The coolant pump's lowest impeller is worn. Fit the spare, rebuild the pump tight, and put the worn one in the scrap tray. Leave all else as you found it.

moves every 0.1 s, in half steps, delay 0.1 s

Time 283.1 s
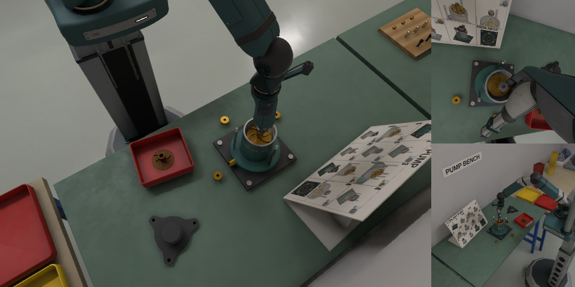C563 R533661354506580560493560420073t516488623i515608623m506544575e469548386

R519502510501590502500
R524502506501616502500i501485504
R524502502501620502500i500484504
R526502496501620502500
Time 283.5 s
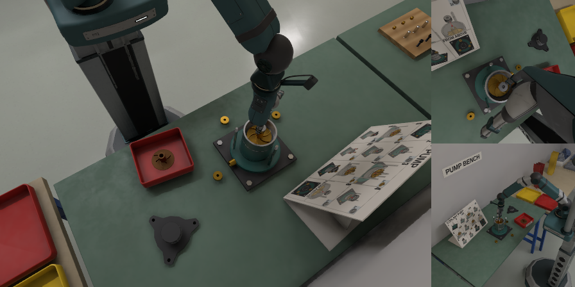C563 R537661352542580544446560442073t516488623i516608623m506544575e469548387

R528502489500622500500i500483504
R525502482500622500500i500483504
R522500479497610499500
R520498507497530497500i503486503
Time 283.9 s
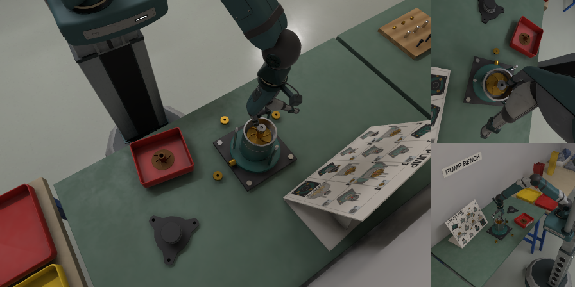C563 R540662348559581497419559505071t516488623i512604624m506544575e472550388

R516494541499440496500i505489503
R488492543499392498500i504500500
R463488527499382498500i500514497
R454488509500380500500i499517496
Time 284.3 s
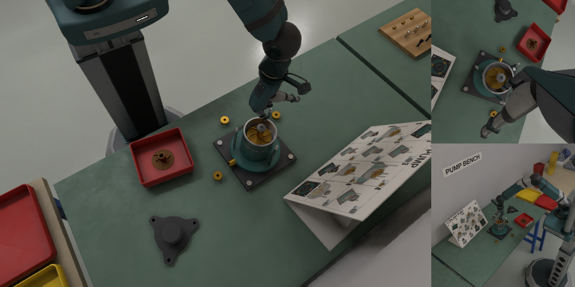C563 R540660355556580522425560471064t516488623i517589628m506544574e471548391

R456490497500380500500i499514496
R463496488500380500500
R469498482500380500500
R477500474500380500500
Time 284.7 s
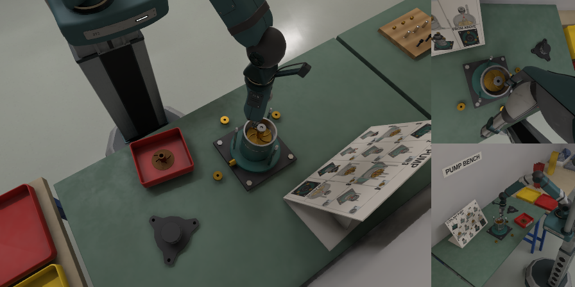C563 R530659355519580557475560424071t516488623i516603625m506544574e467544388

R487500471500382500500
R496500472500382500500
R503500475500380500500
R510500481500380500500
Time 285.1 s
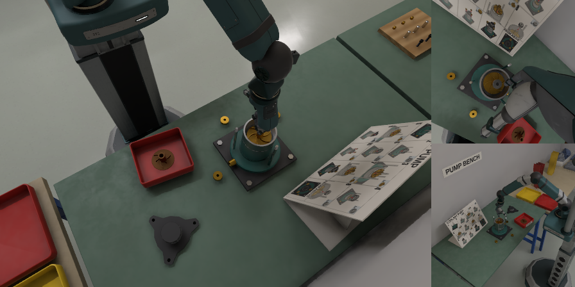C563 R526659349467580551543560433071t516488623i516603625m506544574e468549384

R511500485500382500500
R512500491500382500500
R511500496500382500500
R509500501500382500500
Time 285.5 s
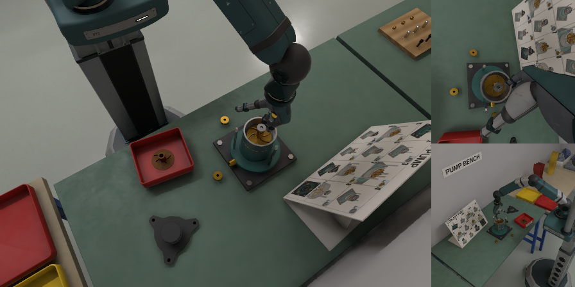C563 R527659345440580507579560491071t516488623i516603625m506544574e472554383

R506500504500380500500
R501500502500382500500
R497498499500382500500
R497500497500382500500
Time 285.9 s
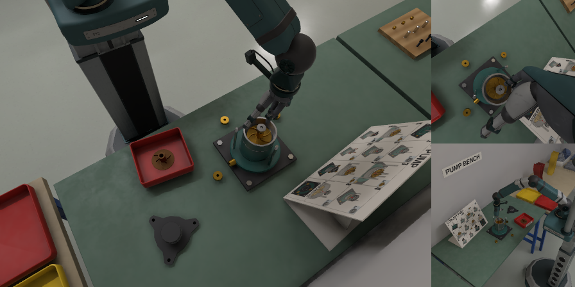C563 R529659343457580458557560556071t516488623i516603625m506544574e473554386

R497502493500380500500
R500506489500380500500
R501510487500382500500
R509510484500382500500
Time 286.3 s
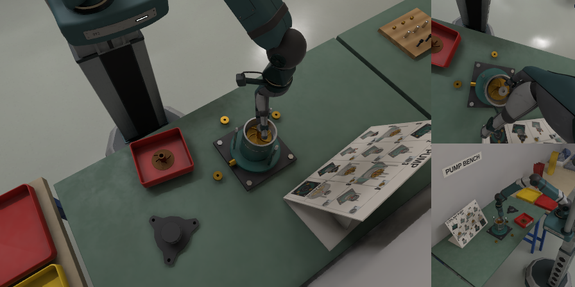C563 R531660341506580440492560579071t516488623i516603625m506544574e472550388

R518510485500388500500
R525508488500426500500
R526502495500476500500
R509500496500538500500
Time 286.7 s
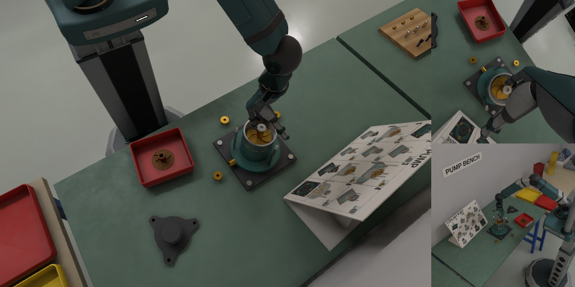C563 R536662339541580456445560558072t516488623i516605624m506544574e472551386

R493502494499592498500i498500500
R485502495499616498500
R485502499499616498500i496499500
R494502500499578498500i496497501
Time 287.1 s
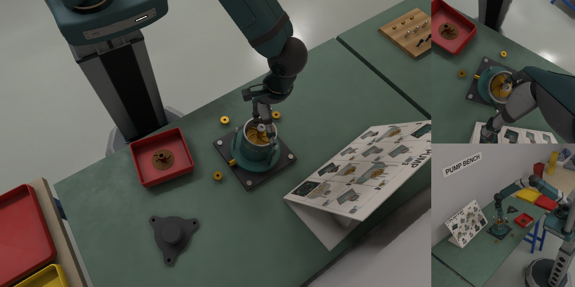C563 R532661337507580441490560580074t516488623i520609623m506544574e473553386

R501502497499534498500i495496501
Ri495494502
Ri495493502
R503502497499506496500i494492502
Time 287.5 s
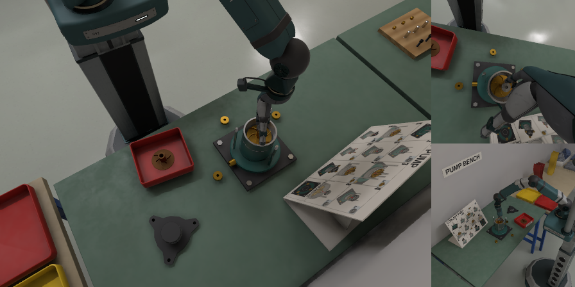C563 R530661338492580441508560580074t515488623i519610622m506544574e473554385

R496502500499542496500i494492502
R488502502497590499500i493492502
R487502505497616499500i493493502
R490502508497624497500i493492502
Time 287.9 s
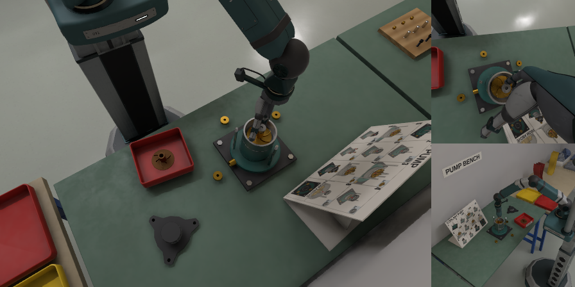C563 R527661340469580449539560570073t516488623i517608623m506544574e473554385

R492502512497624497500i493491502
R489502515497624499500i495489503
R492502518499624498500i497489503
R493502520500624500500i499489504
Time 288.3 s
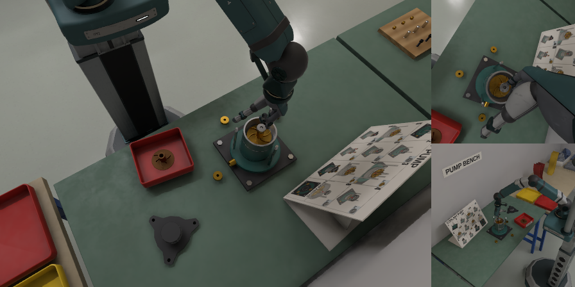C563 R525662346440580491579560512073t516488623i511608622m506544574e473554384

R497500520500622500500i501489504
R500502523500622500500i502489504
R506500521501622502500i503488504
R510500520503622501500
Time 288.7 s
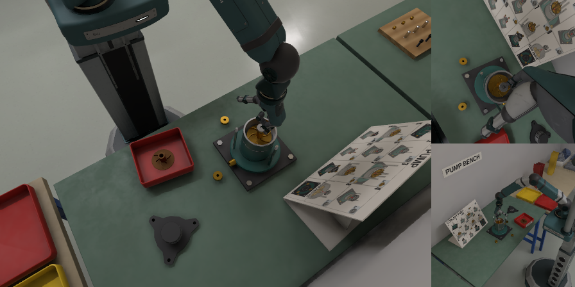C563 R527662351456581540560559446073t516488623i512608622m506544574e471551384

R513500517503622501500i503487504
R516500515503622501500
R522500513503620501500i502486504
R524500508501620502500
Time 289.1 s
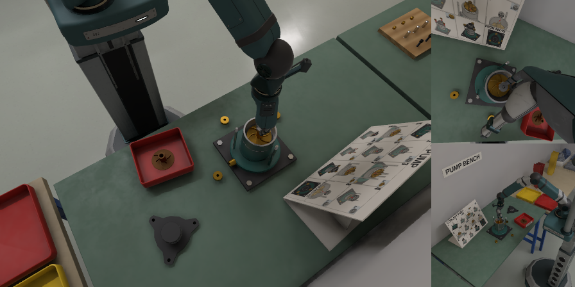C563 R533662354504580560496560420073t516488623i515609623m506544574e469549385

R524502502501622502500i500484505
R523504500501622502500i499483505
R522502496501622502500i498481505
R522502490501622502500i497480506
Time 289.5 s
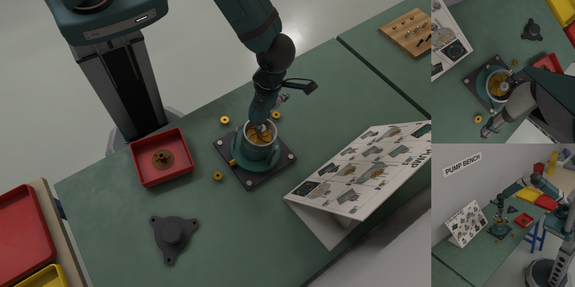C563 R539661351549580535436560453074t516488623i518610622m506544574e470549387

R522502485500622500500i497479506
R521502481499614498500i498478506
R517498506499542498500i500478506
R514494537499448498500i503480506
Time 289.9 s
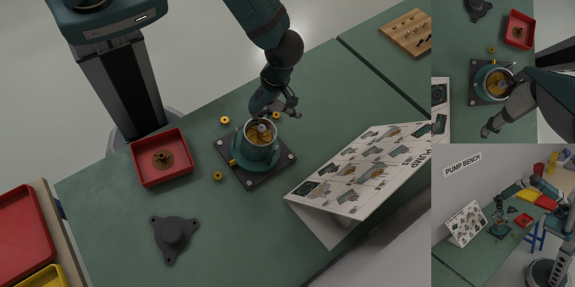C563 R541662347558581490421559514071t516488623i511604624m506544574e473551388

R493490543499396498500
R465488532499382498500i501511498
R454488513499380498500i500517496
R455492500500380500500i500516496
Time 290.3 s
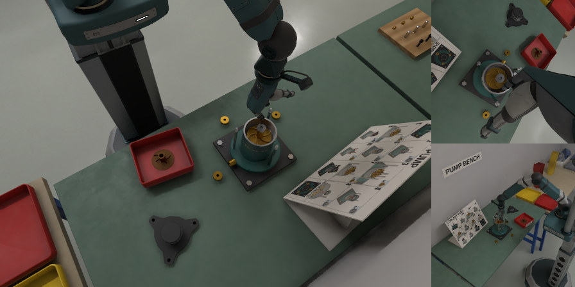C563 R538660356551580532433560457066t516488623i515593627m506544574e470546391

R462496489500382500500
R469498480500380500500
R477500474500380500500
R487500471500382500500
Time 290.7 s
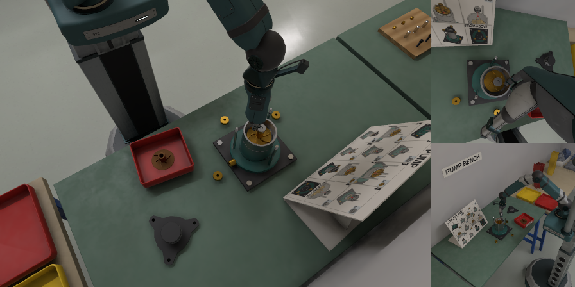C563 R529659354507580560491560421072t516488623i515605624m506544574e466545387

R497498469500382500500
R503500473500380500500
R507500480500380500500
R511500485500382500500
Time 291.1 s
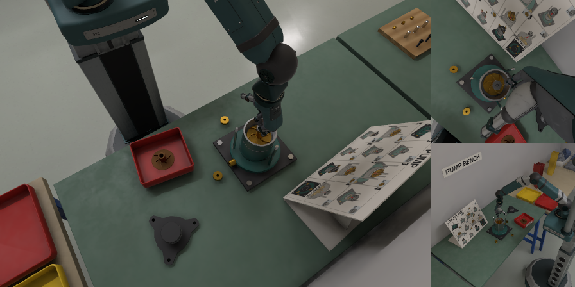C563 R526659348458580543556560443072t516488623i515605624m506544574e469550383

R512500491500382500500
R511502496500384500500
R508500499500420500500
R502500499500468500500
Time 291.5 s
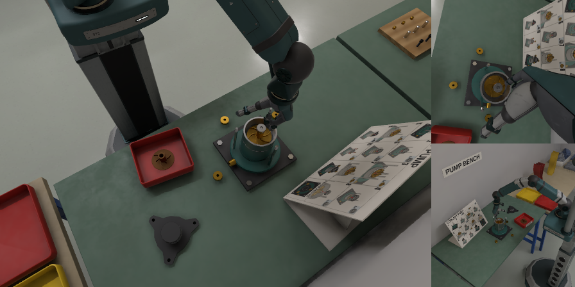C563 R528659344440580497580560504072t516488623i515605624m506544574e473555383

hold
hold
R501500502500452500500
R501502504500402500500
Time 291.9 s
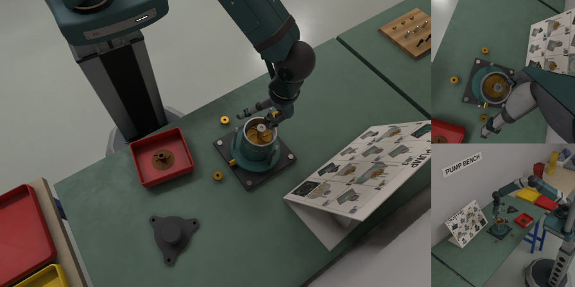C563 R528659344441580491579560512072t516488623i515605624m506544574e473555384

R501502504500382500500
R499500503500382500500
R497500497500382500500
R497502493500380500500
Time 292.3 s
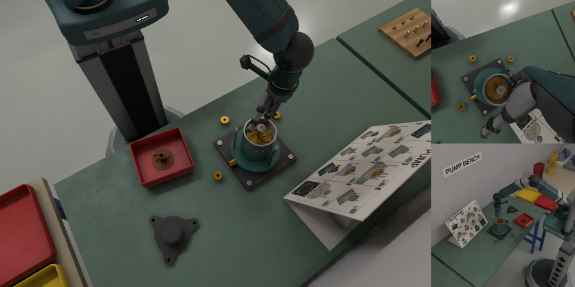C563 R529659343469580449542560568072t516488623i515605624m506544574e473553387

R499504487500380500500
R503508484500382500500
R511512483501382502500
R520512484501390502500
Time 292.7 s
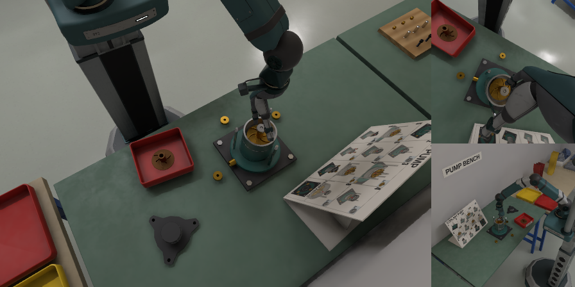C563 R532661340520580443474560575072t516488623i515605624m506544574e471550387

R526508490500430500500
R526504496500482500500
R509500496499544498500
R492500495497594499500
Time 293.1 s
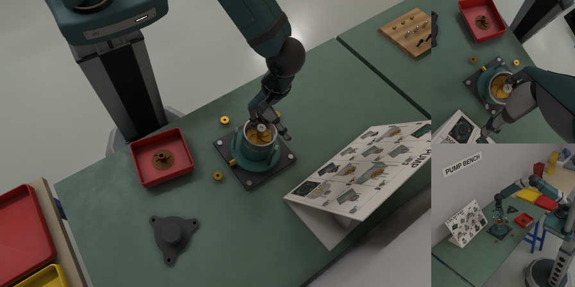C563 R536662338538580455448559561074t516488623i518609623m506544574e473552386

R482500498499618498500i497496501
R481500501497624499500i497495502
R482500505497624499500i496494502
R484502508497622499500
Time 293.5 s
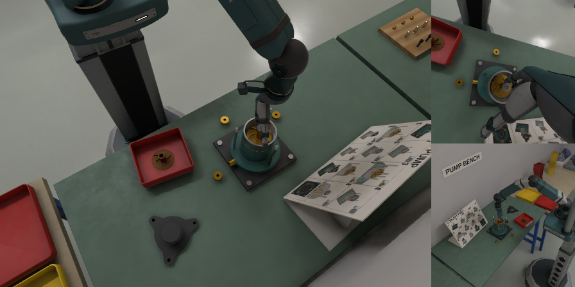C563 R530662338491580441510560580074t516488623i520610623m506544574e473554385

R485502512497622499500i495493502
R490502512497624499500i495493502
R503502514497624497500i494492502
R511502517497624497500
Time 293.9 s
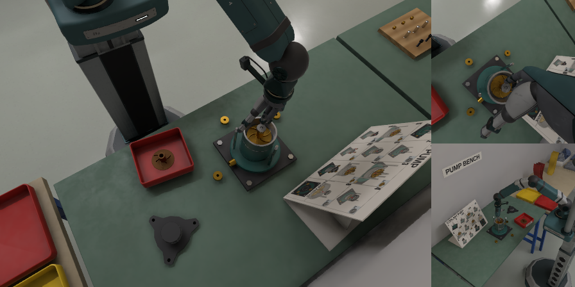C563 R526662343448579469567561543073t516488623i519608623m506544574e473555384

R500502517499624498500i494492502
R484500519500622500500i496495501
R486498520500622500500
R498500522500622500500i499492502
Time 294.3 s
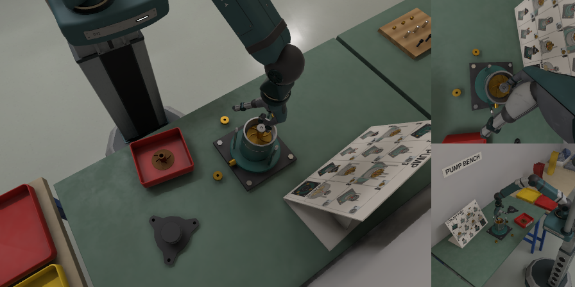C563 R526662349443580520576560473073t516488623i513608622m506544574e472553384

R506500521501622502500
R510498520503622501500i500490504
R513500517503622501500
R515502516503622501500i499489503
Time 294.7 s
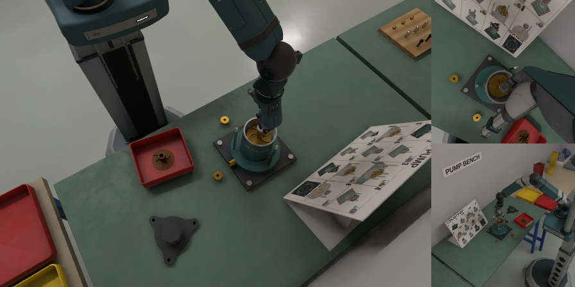C563 R530662353480580556528559425073t516488623i515608623m506544574e470550385

R517502511503622501500
R516500509503616501500i498486504
R493498515503574503500i497485505
R470494522503530503500i495484505
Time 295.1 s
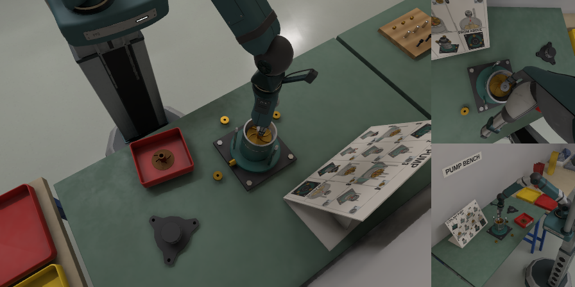C563 R536662354529580553465560428075t516488623i519611622m506544574e469548387

R475480520i495482505
R492468507501502502500i499493502
R499466498i501507498
R499470496i502512497
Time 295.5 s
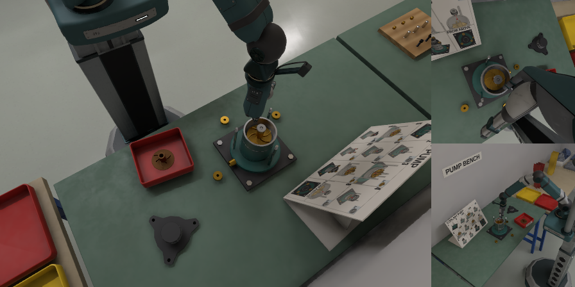C563 R532657357531580552460560431066t516488623i513593627m506544574e466544389

R499482498i502511497
hold
hold
hold
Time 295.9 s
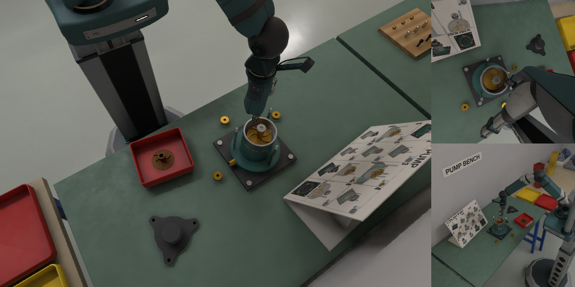C563 R532654356531580552459560431071t516488623i515603624m506544574e465542390

hold
Ri501502499m500499504
Ri504502500m499504522
Ri507502500m499523542
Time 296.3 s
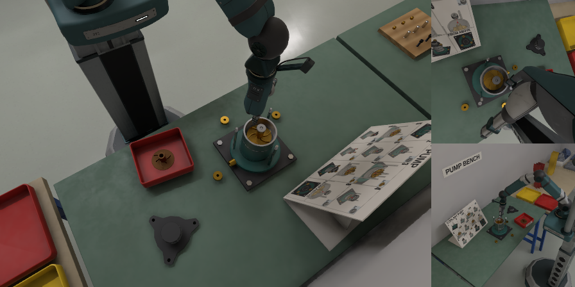C563 R532654356531580552459560431070t516488623i516603625m506543577e465542390

Ri507503500m500555545
Ri502502499m501553529
Ri502501500m501542510
Rm501519500
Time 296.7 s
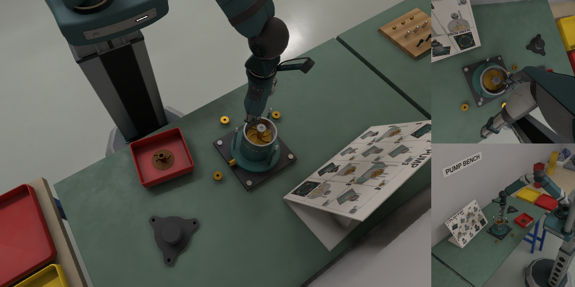C563 R532654356531580552459560431096t516488623i522603625m506594626e465542390

Ri502503499
R497500497t499505501i501495500m500494499
R488502485499496496500t499511501i500488500m500488500
R476504471495492493500t500515501m500488500
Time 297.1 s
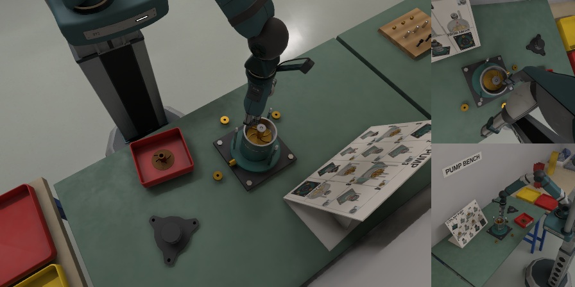C563 R532654356531580552460560431095t515490624i524600626m506602625e465542390

R457510450492486490500t500512500m500494500
R445514433489482489500t500505500m500495500
R437520425485478489500t500502500i500499500m500498500
R436524422483476489500t500507500i500494500m500495500
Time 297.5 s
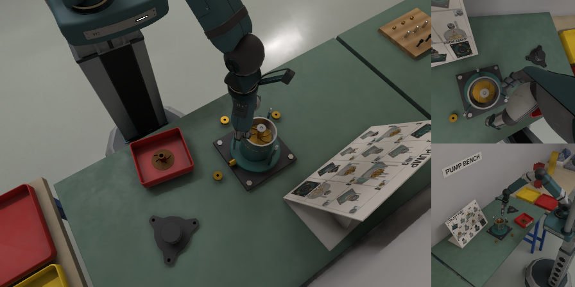C563 R522657344531581550472558423073t515503624i523592625m506592625e460541386

R435526420482476492500t500504500i500497500m500499500
R435530420480478493500t500510500i500495500m500496500
R434534422478478493500t500497500i501501500m500499500
R432536423477478496500
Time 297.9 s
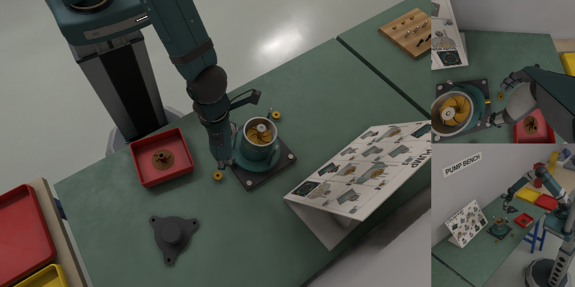C563 R509663327527586543490547412063t515510624i523587625m506588625e454541378

R430538422476476498500m500501500
R427538421475476501500i500501500
R430538422474478504500
R432538423474478505500
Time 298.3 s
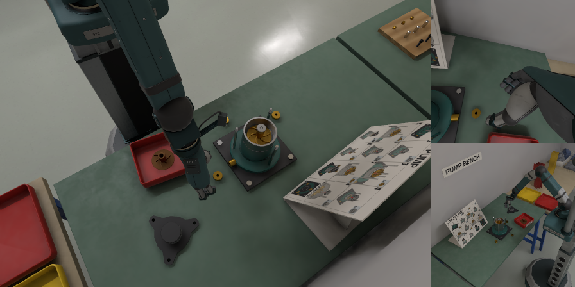C563 R494671310520593531507530405069t515505624i524589625m506589625e449546369

R432538423473476508500
R432540423474478510500
R434540427473478513500
R437540434473478513500
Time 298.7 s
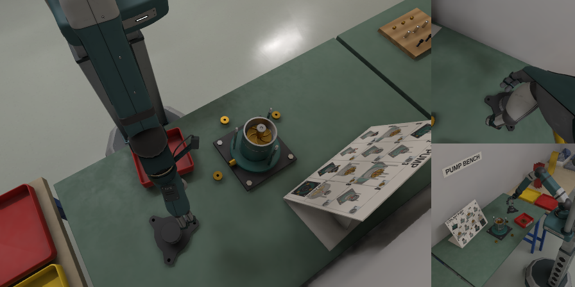C563 R480680293510598516522513403069t515505624i524589625m506589625e444553360

R446542443477482513500
R459546454483486511500
R475542473489492506500
R489534489
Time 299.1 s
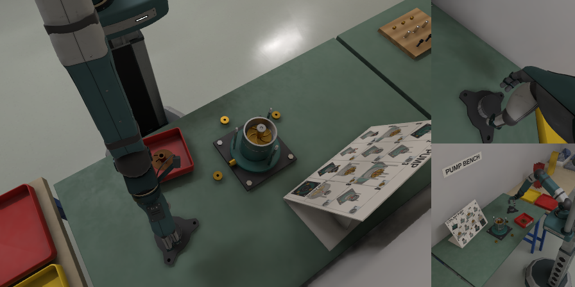C563 R470689281500600501533501406069t515505624i524589625m506589625e440562353

R497518499
R498506501
hold
R500500500
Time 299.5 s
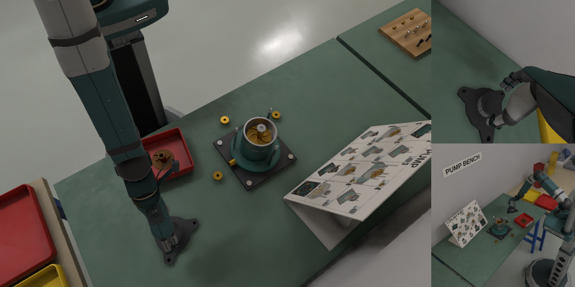C563 R469693281500600501534500406069t515505624i524589625m506589625e440566350

R502502499
R501516497
R501530497
R499540498
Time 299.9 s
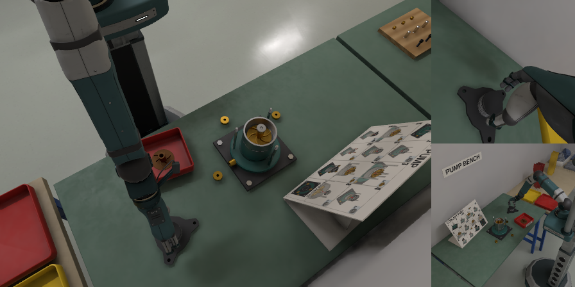C563 R469695280500600501534500406069t515505624i524589625m506589625e440567350

R500540500
R500534500498500501500
R502522499
R500510500
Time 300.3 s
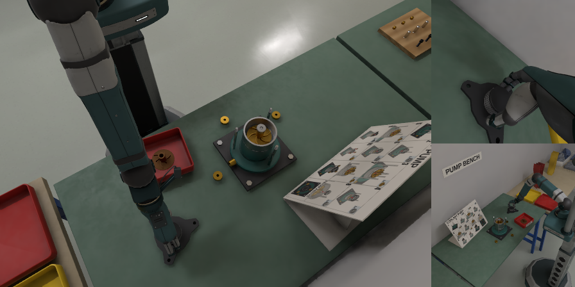C563 R469703280500600500534500406069t515505624i524589625m506589625e441574348

R500504500500500500500
R500500500
hold
Rt500505500i500494500m500495500
hold
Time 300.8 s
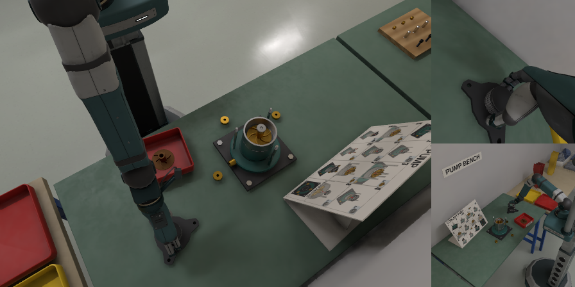C563 R469704280500600500534500406069t515505624i524589625m506589625e441575347

Rt500505500i500494500m500495500
Rt500505500i500495500m500495500
Rt500504500i500495500m500495500
Rt500504500i500495500m500495500
